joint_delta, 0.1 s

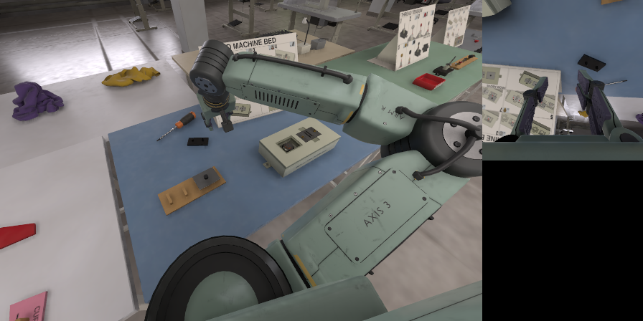R joints 77 109 -70 128 90 -77 47, 693 -53 140, 52 -3 -85, -15 98 -13, 52. Torso joints 617. Base. Head -13 51. Camera 230 -18 491, 62 -15 -77, -23 -97 0

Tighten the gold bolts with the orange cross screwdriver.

R437492485461513515261500 T501 B500500500 E500500
